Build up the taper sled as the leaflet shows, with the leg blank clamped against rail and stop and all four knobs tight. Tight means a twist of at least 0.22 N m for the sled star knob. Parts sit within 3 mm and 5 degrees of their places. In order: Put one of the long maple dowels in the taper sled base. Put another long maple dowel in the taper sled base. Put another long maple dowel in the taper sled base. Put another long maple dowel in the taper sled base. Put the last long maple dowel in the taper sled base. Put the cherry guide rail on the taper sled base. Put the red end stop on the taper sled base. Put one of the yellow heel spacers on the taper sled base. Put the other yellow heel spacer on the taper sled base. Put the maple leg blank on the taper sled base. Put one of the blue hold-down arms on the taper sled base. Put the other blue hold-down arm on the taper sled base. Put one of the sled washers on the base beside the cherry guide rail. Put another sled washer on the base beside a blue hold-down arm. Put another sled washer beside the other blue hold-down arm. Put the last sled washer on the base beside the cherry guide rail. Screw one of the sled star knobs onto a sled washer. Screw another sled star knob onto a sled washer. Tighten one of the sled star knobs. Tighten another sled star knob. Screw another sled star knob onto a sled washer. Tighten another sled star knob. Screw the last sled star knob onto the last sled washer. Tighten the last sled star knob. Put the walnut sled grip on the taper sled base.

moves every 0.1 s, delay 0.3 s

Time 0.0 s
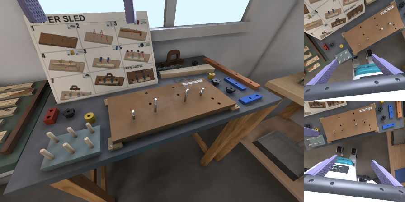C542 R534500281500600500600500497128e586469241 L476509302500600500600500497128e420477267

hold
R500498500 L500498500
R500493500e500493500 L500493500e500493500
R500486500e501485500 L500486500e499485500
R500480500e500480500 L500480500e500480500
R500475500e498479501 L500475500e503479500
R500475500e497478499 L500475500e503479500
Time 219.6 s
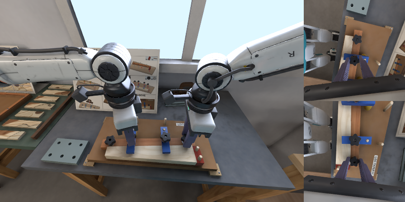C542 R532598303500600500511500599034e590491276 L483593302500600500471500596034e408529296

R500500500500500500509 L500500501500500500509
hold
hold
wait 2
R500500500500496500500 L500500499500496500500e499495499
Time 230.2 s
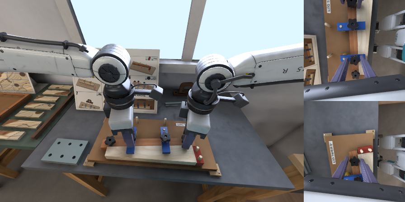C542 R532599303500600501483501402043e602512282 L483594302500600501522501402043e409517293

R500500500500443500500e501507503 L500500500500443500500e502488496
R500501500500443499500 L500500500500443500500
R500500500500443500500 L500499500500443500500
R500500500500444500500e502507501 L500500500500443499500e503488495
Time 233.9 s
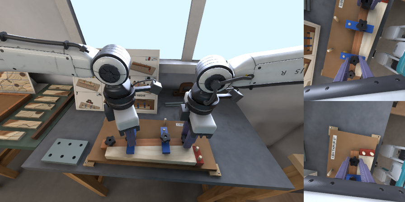C542 R532599303500600500486500401034e602512283 L483594302500600500525500403034e409517293

R500500500500557500500 L499500501500557500500
R500500500500557500500 L499500501500557500500
R500500500500557500500e494487497 L499500501500556500500e499506501
R500500500500557500500 L499500501500556500500
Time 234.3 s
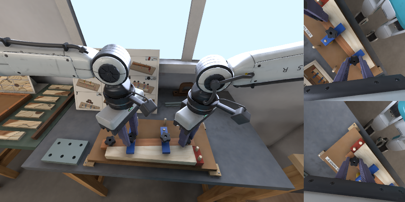C542 R532599303500600500415500447034e600508282 L483594302500600500443500418034e408521294

R500500500500557500500 L499500501500557500500
R500500500500557500500e491486495 L500500501501557500500e500506501
R500500500500556500500 L500500501501557500500
R500500500500556500500 L500500501500557500500
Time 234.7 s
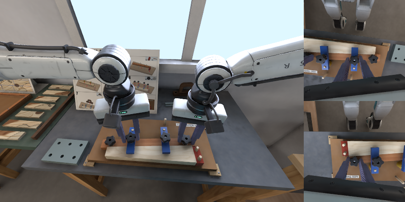C542 R532599303500600500405500530034e597503280 L483594302500600500400500490034e408524295

R500500500500557500500 L500500501500557500500e500505501
R500500500500553500500 L500500501500553500500
R500500500500533500500 L500500501500533500500
hold
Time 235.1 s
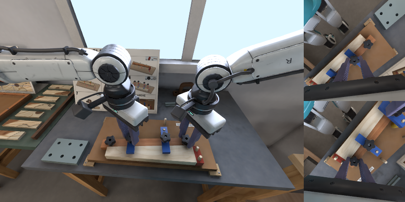C542 R532599303500600500461500592034e594496278 L483594302500600500429500570034e408528295

hold
R500500501500500500500
R500500501500500500514 L500500501500500500514
R500500501500500500509 L500500501500500500509
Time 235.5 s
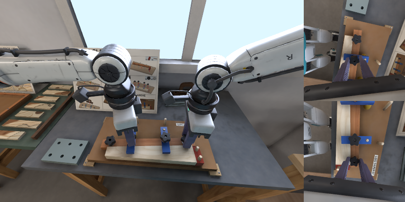C542 R532599303500600500512500599034e591493277 L483594302500600500472500596034e408529296

hold
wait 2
R500500499
R500500499500496500500 L500500499500496500500
R500500500500476500500 L500500499500478500500
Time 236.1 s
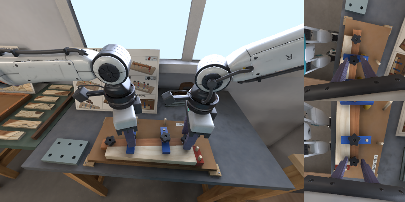C542 R532599303500600500512500599047e591493277 L483594302500600500472500596043e408529296

R500500500500454500500 L500500500500459500500e500494499
R500500500500445500500 L500500500500451500500
R500500500500444500500e508512504 L500500500500450500500
R500500500500443500500 L500500500500450500500e499491498
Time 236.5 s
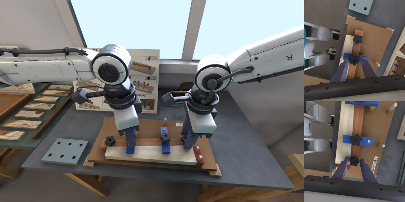C542 R532599303500600500496500600043e592494277 L483594302500600500459500591043e408529296

R500500500500443500500 L500500500500450500500
R500500500500443500500 L500500500500450500500
R500500500500444500500 L500501500500449500500
R500500500500444500500e506511503 L500500500500449500500e501492499
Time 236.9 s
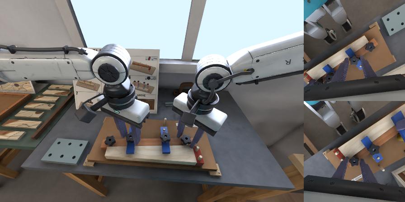C542 R532599303500600500422500562043e596500279 L483594302500600500407500538043e408526295

R500500500500443500500 L500500500500450500500
R500500500500443500500 L500500500500450500500
R500501500500443500500e504510502 L500500500500450500500e501492498
R500501500500443500500 L500499500500450500500
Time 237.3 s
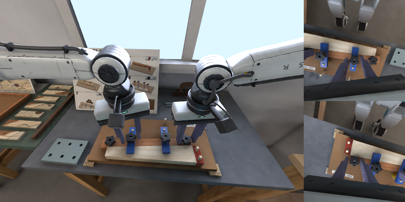C542 R532599303501600500402501481043e599506281 L483594302500600500408500462043e408523294

R500500500500444500500 L500500499500449500500
R500500500499444500500e503508502 L500500500500449500500e502492498
R500500500499443500500 L500500500499450500500
R500500500500443500500 L500500500499450500500
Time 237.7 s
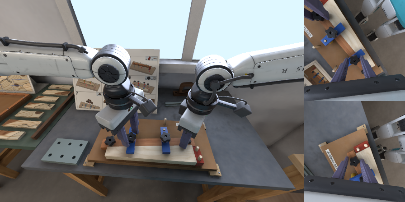C542 R532599303500600501452501412043e601511282 L483594302500600500460500408043e409520294

R500500500500443500500e502508502 L500500500500450500500e502491498
R500500500500443500500 L500500500500450500500
R500500500500444500500 L500500500500449500500e502489497
R500500500500444500500 L500500500500449500500
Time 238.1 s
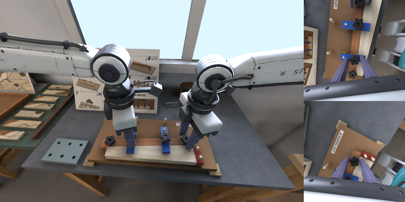C542 R532599303500600500536500407043e603515283 L483594302500600500535500406043e409517293

R500500500500443500500e501505501 L501499500500450500500
R500500500500443500500 L500500500500450500500
R500500500500443499500 L500500500500450499500e502490496
R500500500500443499500 L500500500500450499500
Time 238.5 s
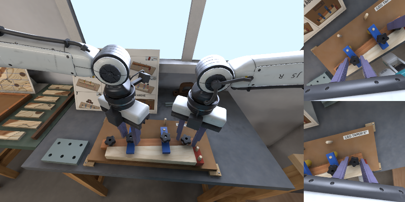C542 R532599303500600500594500467043e604519284 L483594302500600500591500458043e410512292

R500500500500447500460 L500500500500453500460
R500500500500468500460 L500500500500471500460
R500501500500489500460e499498500 L500500500500490500460
L500500500500499500460
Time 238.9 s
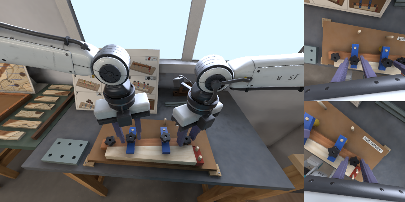C542 R532599303500600500586500551043e604521285 L483594302500600500594500533043e411508290

R500500500500500500460 L500500500
R500500500500501500490
R500500500500501500490
R500500500500500500490
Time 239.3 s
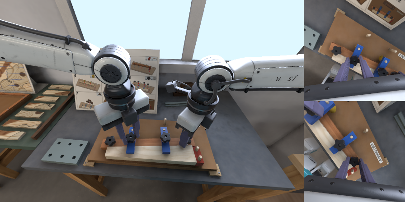C542 R532599303500600500567500574034e604522285 L483594302500600500582500557034e412507290

hold
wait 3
R500500500500524500500 L500500500500522500500e499502500
R500500500500548500500 L500500500500544500500
R500500500500556500500 L500500500500550500500
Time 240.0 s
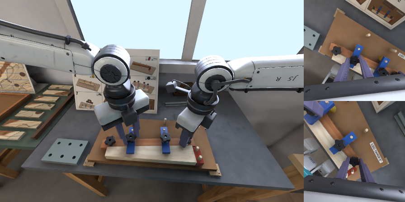C542 R532599303500600500568500573034e604522285 L483594302500600500583500556034e412507290

R500500500500556500500e498491499 L500500500500551500500e497509503
R500500500500556500500 L500500500500551500500
R500500500500556500500 L500500500500551500500
R500500500500557500500e498492498 L499500500500551500500e498509503
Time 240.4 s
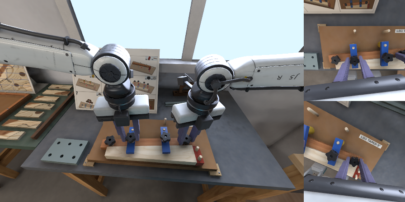C542 R532599303500600500599500514034e604521284 L483594302500600500600500498034e411510291

R500500500500557500500 L499500500500552500500
R500500500500556500500 L499500500500552500500
R500500500500556500500e497491498 L499500500500551500500e499507502
R500500500500557500500 L499500500500551500500
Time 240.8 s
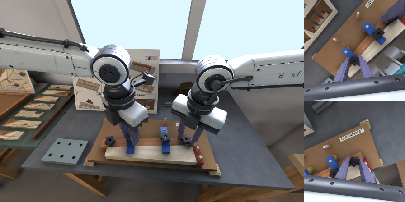C542 R532599303500600500575500434034e603517284 L483594302500600500569500428034e409514292

R500500500500557500500 L499500500500551500500
R500499500500556500500e496490498 L499500501500551500500e499506501
R500500500500556500500 L499500501500551500500
R500500500500557500500 L499500501500551500500
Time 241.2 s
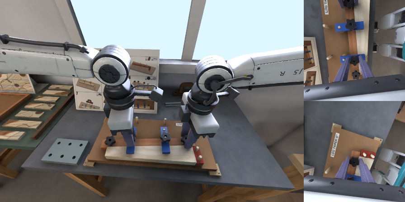C542 R532600303500600500498500400034e602514283 L483594302500600500497500400034e409518293

R500500501500557500500e495489497 L499500501500551500500
R500500501500556500500 L499500501501551500500e500506501
R500500501500556500500 L499500501501551500500
R500499501500557500500 L499500501501552500500e499503500
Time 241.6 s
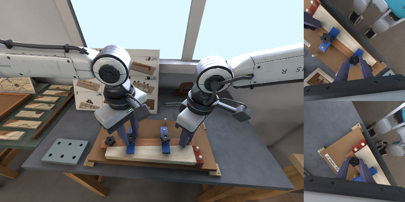C542 R532600303500600500423500436034e601510282 L483594302500600500428500431034e408522294

R500499501500557500500 L499500501501552500500
R500499501500556500500 L499500501501552500500
R500499501500553500500e492486496 L500500501501548500500
R500499501500533500500 L500500501501530500500
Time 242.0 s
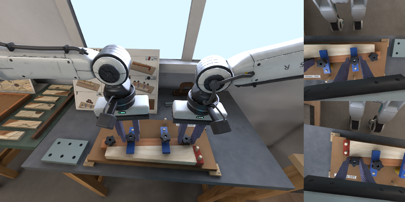C542 R532599303500600500401500517034e599505281 L483594302500600500400500502034e408524295

R500499501500512500500 L500500501500512500500
R500499501500504500500
hold
R500499501500503500514 L500500501500501500515
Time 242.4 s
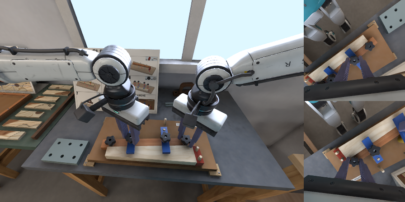C542 R532600303500600500427500569034e596500279 L483594302500600500416500554034e408527295

R500499501500502500510 L500500501500501500510
hold
R500500500
hold
hold
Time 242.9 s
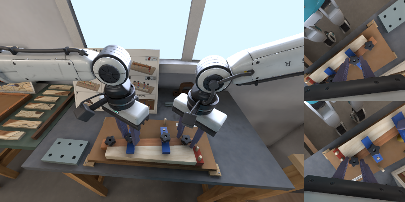C542 R532599303500600500428500570048e596500279 L483594302500600500416500555048e408527295

R500497499 L500497500
R501482501500498500500 L498483500500497500500
R501468504501494500540 L496470500500490500500
R503472510502484500540 L489475500500476500500e490484491
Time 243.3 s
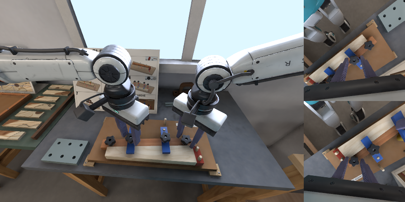C542 R532599303500600500429500571044e596500279 L483594302500600500417500555044e408527295

R505485517503474499540 L483487500500462500500e484487488
R505494520503470499540 L480495501500456500500e482491487
R505497521503469498540 L480498501500456500500
R506498521504469498528 L480498501500456500500
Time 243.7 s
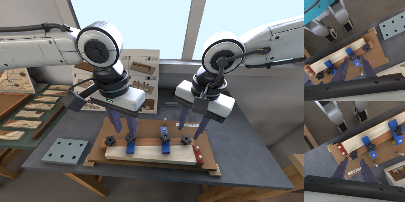C542 R533589306500600503418498557044e598498276 L479585302500600500405500531044e406522293

R506499520504469498500 L480499500500455500500
R506499520504469498500 L480500500499455501500e484495487
R506499521504469497500 L480500501499456501500e486495487
R506499521504469496500 L480499501500456500500e485496485
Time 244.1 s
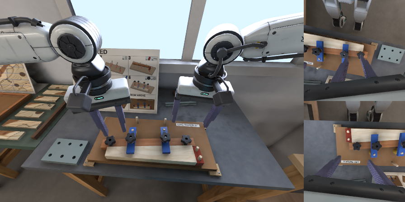C542 R535587315500600507401499513100e601502277 L471583302501600501407501464044e398519287

R505499520504469496500 L480499500500455500500
R505498520504469496500e502504501 L480499501500455500500
R506498521504469496500e501504501 L480500501500456500500
R506498521504470495500e501505502 L480499501500456500500
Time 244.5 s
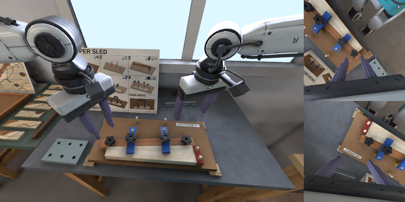C542 R538587324500599513406504466100e602505279 L462583302500600500451501413044e391518281

R505498520504470495500e501506503 L480499500499455501500
R505498520504469494500e501505503 L480500500499455501500
R506499520504469494500e501505502 L480503501500457500500
R506499520504470493500 L484509501500465500500
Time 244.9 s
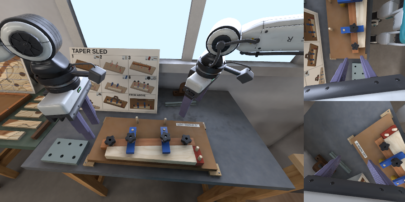C542 R540586333499598518433513427100e603508280 L453583303501600501517501401044e384518274

R506498520504470493500 L488514500500474500500
R505498521504470493500 L494510500500486500500
R506499521504470492500
R506499520505470492500
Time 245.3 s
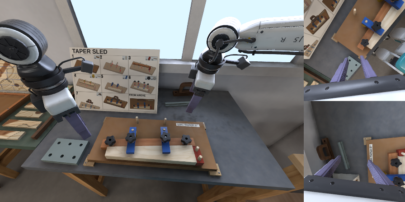C542 R543585342499597523474522406100e603510281 L445585303500600500569500428044e379519268

R506498520505470492500
R506498520504471491500 L500500500500500500500
R505498520504471490500e495501504
R505498521505471490500e496500503
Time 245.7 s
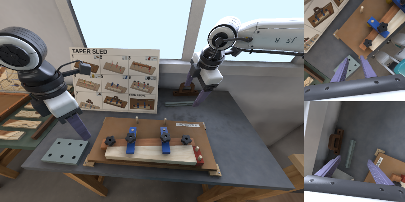C542 R546584351498596529522529407100e603513282 L444587303500600500575500433044e378521267

R506498521505471490500
R506498520504471489500
R506498520504471488500
R505498520504471488500
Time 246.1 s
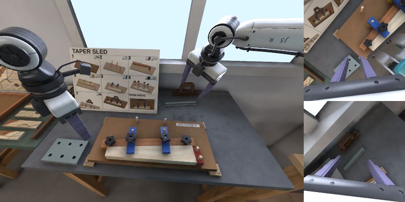C542 R548584361498594534564527428100e602514284 L444587303500600501575500433044e378521267

R505498520504471488500
R506499521505471488500
R506501521505473488500
R504508520504479490500
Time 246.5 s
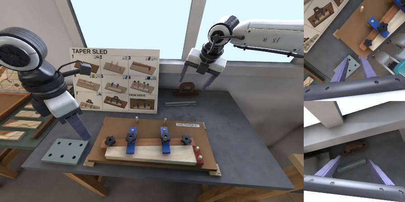C542 R550583369498592539592516465100e600516286 L444587303500600500575500433044e378521267

R502513518502485493500
R502510510501492496500
R501503503501498499500
hold
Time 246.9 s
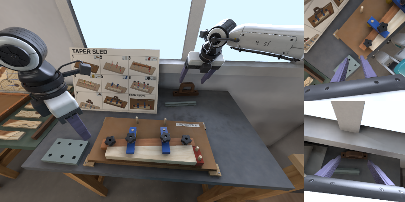C542 R552585378498590543600502502100e598520288 L444587303500600500575500433044e378521267

hold
R499509504
R498517508
R498518509
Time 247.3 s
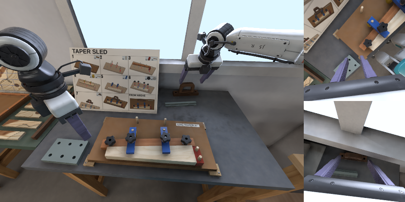C542 R553587380498590544600500506100e597521289 L444587303500600500575500433044e378521267

R499515508
R499514506
R499514507
R499515507
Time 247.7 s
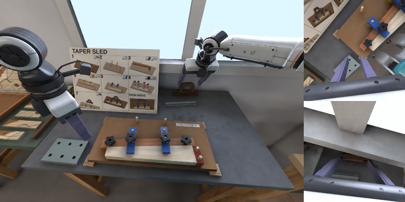C542 R552593383498590544600500506100e595524291 L444587303500600500575500433044e378521267

R500513507
R500508504
hold
hold
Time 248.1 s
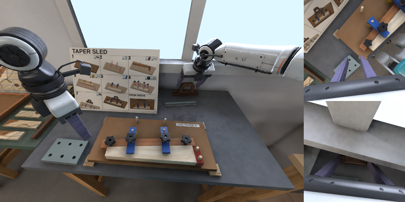C542 R552599386498590543600500506100e592528293 L444587303500600500575500433044e378521267

R500499500500499500460
R500500500500499500460
R500500500500500500460
R500500500500501500460
R500500500500500500490
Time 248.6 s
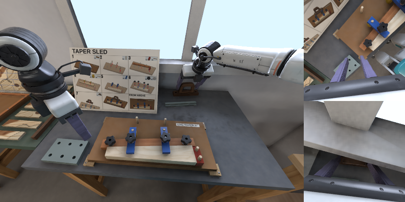C542 R552601387498590544600500506100e591530293 L444587303500600500575500433044e378521267

R500500500500500500490
R500498499500500500490
R501488497e502489497
R501479495e504484495
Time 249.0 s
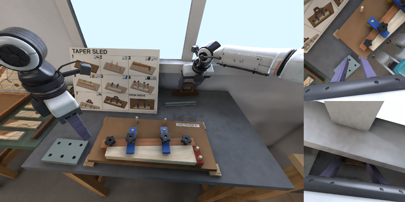C542 R552601387498590544600500506083e591530293 L444587303500600500575500433044e378521267

R500484495e504491496
R499495498
hold
hold
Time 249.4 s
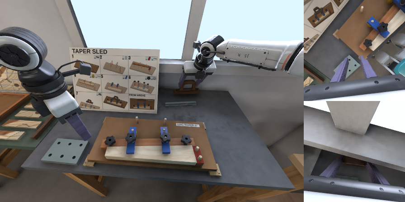C542 R552595386498590544600500506083e592526292 L444587303500600500575500433044e378521267

R500499500
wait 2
R497491487
R494483472500501501500
R492484460500502501500
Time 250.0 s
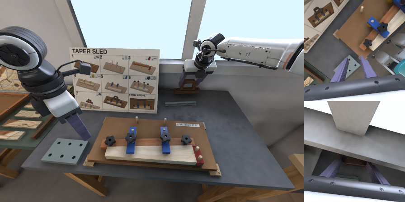C542 R552594385498590544600500506083e592525292 L444587303500600500575500433044e378521267

R491491454
R490494451499501501500
R488494450499502501500
R485493451499502501500
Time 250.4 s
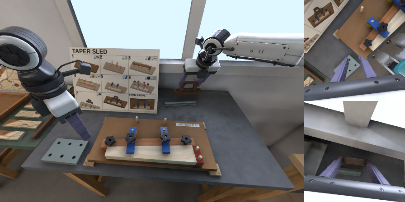C542 R549589375497590544600500505083e599520287 L444587303500600500575500433044e378521267

R482493453499502501500e505486490
R477493456499502500500
R470493460499502500500
R463492467499503500500
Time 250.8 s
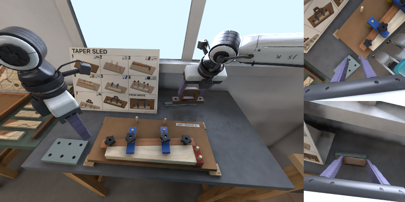C542 R544586353497589545600502503083e607515280 L444587303500600500575500433044e378521267

R458491474500503500500
R453492482500502499500
R451493488500502499500e453485515
R451492492500503500500
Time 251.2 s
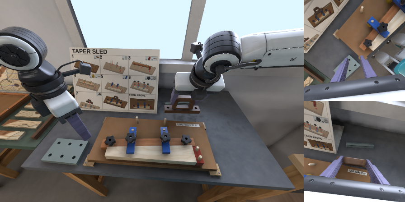C542 R531583336499590544600502499083e602509281 L444587303500600500575500433044e378521267

R455494493500502500500
R467504495500501500500
R481512497
R492509499
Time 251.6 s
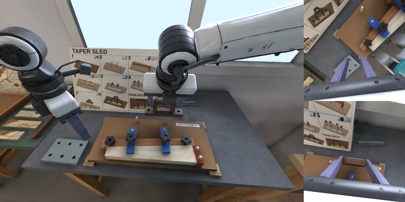C542 R511580330502590544600500494083e581503287 L444587303500600500575500433044e378521267

R498503500500500500500
hold
hold
R500503500
